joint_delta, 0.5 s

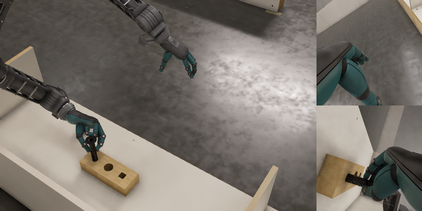R joints -40 15 -32 75 -103 -65 66, 121 -298 98, 29 -84 -46, 94 35 -5, 14, tips 16 35 123, 24 63 125, 7 64 125, -10 43 56. L joints -4 12 -45 94 -17 -52 42, 389 10 184, 0 -3 -100, -98 22 -1, 96, tips 15 12 123, 21 -106 124, 4 -106 125, -13 -107 122. Torso joints 7. Camera 445 -1125 1151, -8 70 -71, 100 9 -3

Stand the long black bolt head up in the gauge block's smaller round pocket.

R502512501501516528516486t500514495i499493498m499492497 L500499500499499500500500
